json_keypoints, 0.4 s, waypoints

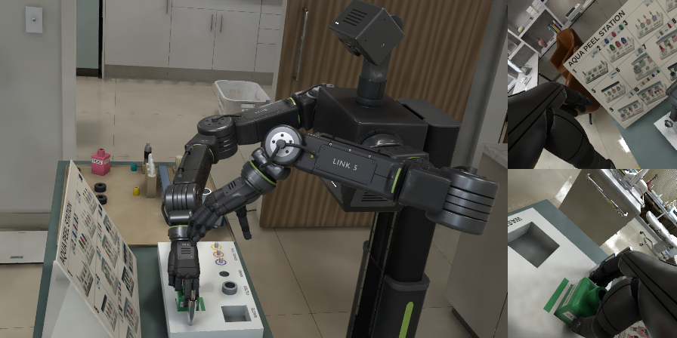R 476 204 65, 0 0 -100, 4 100 0, 38, tips 12 12 104, 20 63 105, 5 63 105, -9 36 47, -19 35 42. L 453 344 290, 0 0 -100, -100 0 0, 81, tips 13 10 103, 18 -89 104, 3 -90 105, -11 -90 102, -24 -88 86. Base. Camera 675 1289 836, -25 -89 -39, -97 23 11
{"right": {"points": [475.4, 204.2, 184.9, 474.8, 175.0, 65.0, 476.9, 233.2, 64.9], "thumb": [12.2, 12.2, 104.4], "index": [19.6, 62.9, 105.3], "middle": [5.4, 63.2, 105.2], "ring": [-8.9, 35.9, 46.5], "little": [-18.5, 34.8, 42.4]}, "left": {"points": [453.4, 344.1, 409.8, 402.9, 343.9, 289.9, 503.5, 344.0, 289.7], "thumb": [12.6, 10.3, 103.3], "index": [17.7, -89.0, 104.3], "middle": [3.3, -89.5, 105.3], "ring": [-10.6, -90.1, 102.1], "little": [-23.7, -87.9, 85.7]}, "base": [0.0, 0.0, 0.000]}

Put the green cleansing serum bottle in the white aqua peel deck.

{"right": {"points": [474.4, 205.3, 185.5, 473.7, 175.6, 65.5, 475.9, 235.2, 65.5], "thumb": [12.4, 10.4, 104.5], "index": [20.2, 63.5, 105.2], "middle": [5.9, 64.0, 105.5], "ring": [-9.1, 36.2, 46.3], "little": [-18.2, 34.8, 42.4]}, "left": {"points": [453.3, 344.4, 409.7, 402.9, 344.3, 289.7, 503.5, 344.4, 289.6]}, "base": [0.0, 0.2, 0.000]}
